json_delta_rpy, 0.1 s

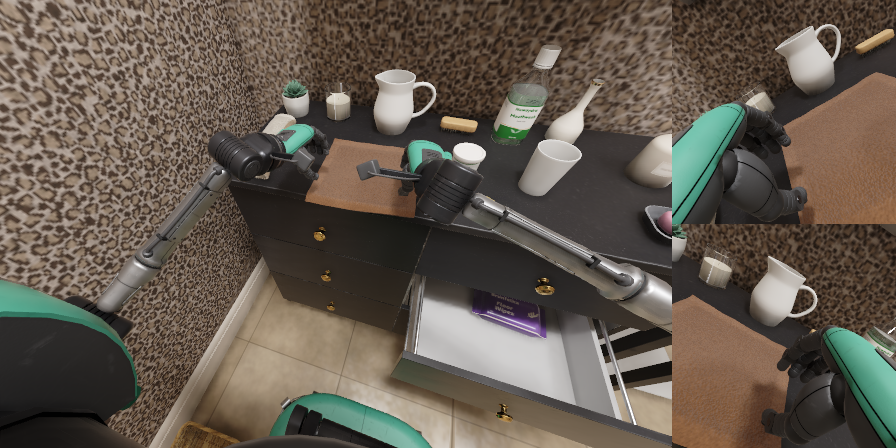R 574 32 914, 40 20 -89, 91 3 41, 44, tips 15 18 124, 21 77 125, 4 78 125, -12 78 121, -27 81 110. L 576 223 915, 41 -19 -89, -90 4 -42, 47, tips 15 -16 124, 21 -78 125, 4 -78 126, -13 -78 122, -28 -80 110. Base. Head 18 42. Camera 144 26 1266, 60 23 -77, 31 -95 -5

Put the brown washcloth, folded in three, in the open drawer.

{"right": {"position": {"x": 11.8, "y": -0.5, "z": -0.6}, "rotation": {"roll": 0.0, "pitch": 2.0, "yaw": -0.2}, "grip": 0.44, "index": {"index_x": 0.0, "index_y": -0.9, "index_z": 0.4}, "little": {"little_x": 0.0, "little_y": -1.1, "little_z": 0.0}}, "left": {"position": {"x": 11.2, "y": -0.1, "z": -0.6}, "rotation": {"roll": 0.1, "pitch": 2.0, "yaw": 0.1}, "grip": 0.47, "little": {"little_x": -0.1, "little_y": 1.1, "little_z": 0.0}}}
